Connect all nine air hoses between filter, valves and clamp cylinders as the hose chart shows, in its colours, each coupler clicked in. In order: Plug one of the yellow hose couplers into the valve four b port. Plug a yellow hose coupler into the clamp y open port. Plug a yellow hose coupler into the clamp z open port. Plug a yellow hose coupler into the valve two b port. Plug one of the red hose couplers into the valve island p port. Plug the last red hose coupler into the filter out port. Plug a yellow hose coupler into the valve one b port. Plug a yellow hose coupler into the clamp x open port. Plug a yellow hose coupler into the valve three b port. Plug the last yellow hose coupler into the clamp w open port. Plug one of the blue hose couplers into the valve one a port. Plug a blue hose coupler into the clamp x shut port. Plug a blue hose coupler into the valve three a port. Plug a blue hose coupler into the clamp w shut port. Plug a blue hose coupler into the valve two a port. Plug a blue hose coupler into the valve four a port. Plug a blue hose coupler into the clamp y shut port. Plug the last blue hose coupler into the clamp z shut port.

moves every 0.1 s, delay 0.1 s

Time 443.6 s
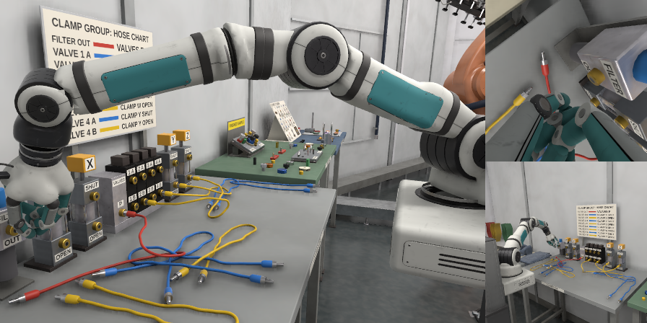C512 R407563402468591526532485593011t500494647i480507593m516522647r495507646l512504624e526489407

hold
hold
hold
hold
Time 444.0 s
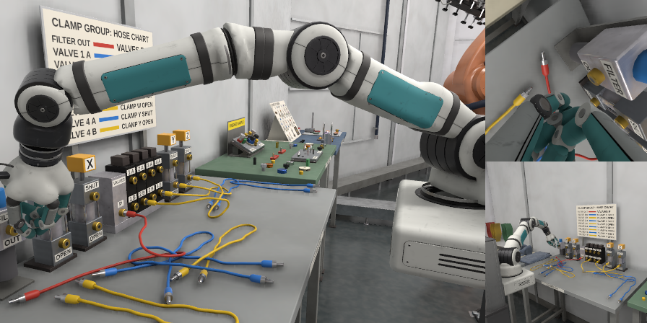C512 R407563402468591526532485593011t500494647i480507593m516522647r495507646l512504624e526489407

hold
hold
hold
hold
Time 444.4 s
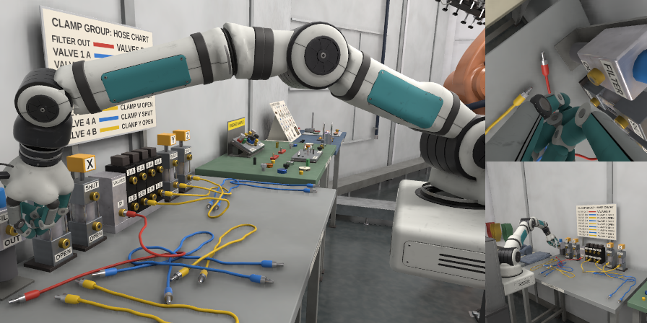C512 R407563402468591526532485593011t500494647i480507593m516522647r495507646l512504624e526489407

hold
hold
hold
hold
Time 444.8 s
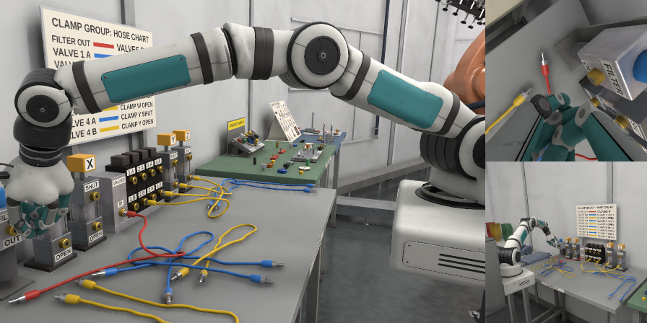C512 R407563402468591526532485593011t500494647i480507593m516522647r495507646l512504624e526489407

hold
hold
hold
hold
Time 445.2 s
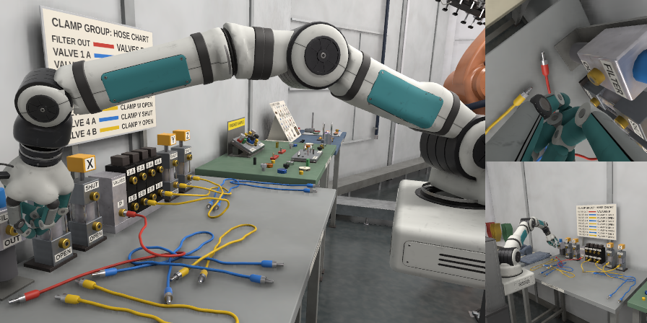C512 R407563402468591526532485593011t500494647i480507593m516522647r495507646l512504624e526489407

Rt500501498r495507501
Rt500485503
Rr495507501
Rt500487502r496506500
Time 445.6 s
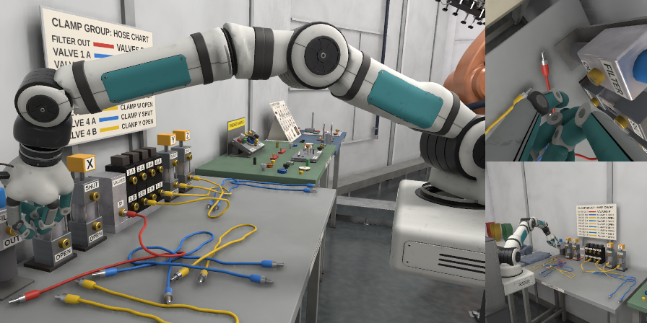C512 R407563402468591526532485593020t500487648i480507593m516522647r492512647l512504624e526489407

Rt500497499r497504500
Rt500501498
Rt500504497
Rt500504497
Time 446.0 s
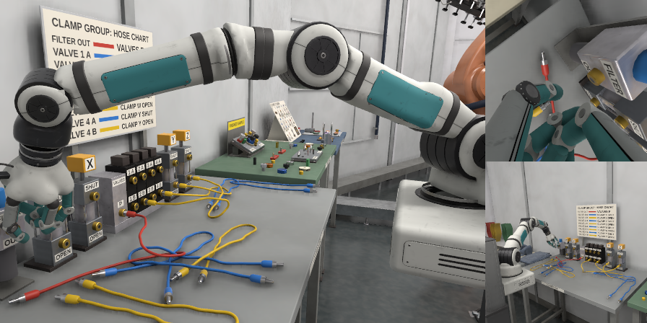C512 R407563402468591526532485593027t500481647i480507593m516522647r488516647l512504624e526489407

Rt500501499
hold
Rt500498501
hold
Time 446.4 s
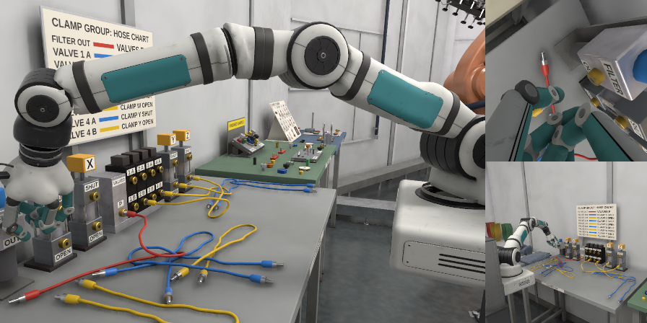C512 R407563402468591526532485593027t500482646i480507593m516522647r488517647l512504624e526489407

hold
hold
hold
hold
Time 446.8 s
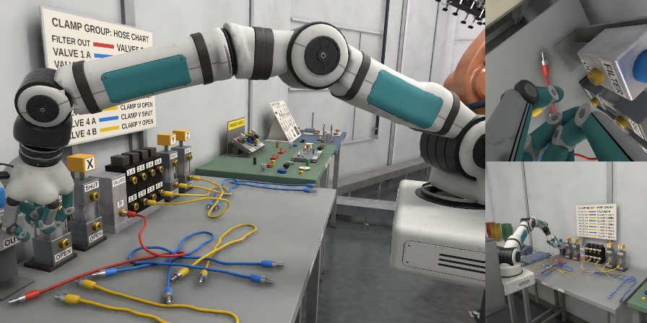C512 R407563402468591526532485593027t500482647i480507593m516522647r488517647l512504624e526489407

hold
hold
hold
hold
